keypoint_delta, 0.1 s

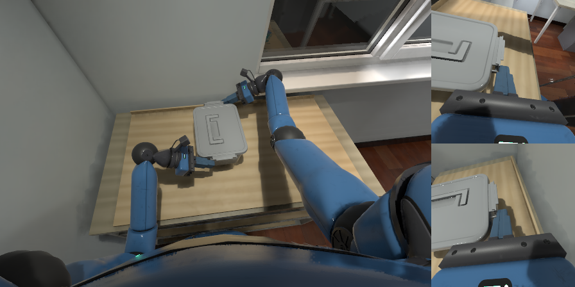R 43 587 602, -86 50 -10, -11 0 99, 0. L -20 585 288, 86 50 10, 12 0 -99, 0. Base. Camera 708, 0 84 54, 100 0 0

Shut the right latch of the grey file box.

R499500498501500494500500503 L500500501500499498499499507 B500500500
